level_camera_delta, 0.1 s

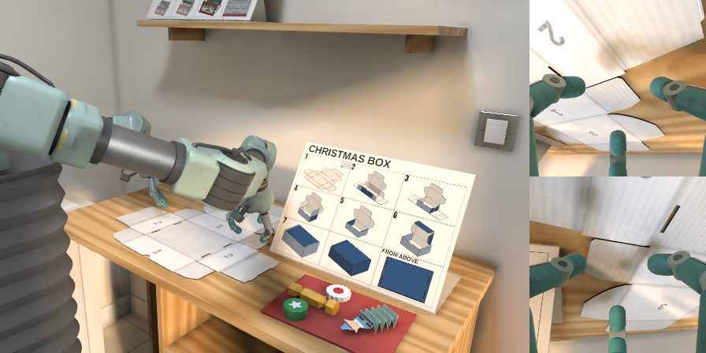R -13 493 1078, -1 94 34, -59 -28 76, 63, tips 0 -41 144, 34 19 143, -34 19 143. L -272 492 1276, 42 91 -4, -66 33 68, 67, tips 0 41 143, 36 -21 144, -36 -20 143. Base. Camera 540, 1 31 95, 100 -3 0

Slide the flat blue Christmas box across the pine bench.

R501526501499499499502t500500500i502501500m498501500 L500525501500500500501t500500500i500500499m500500500 B500500500
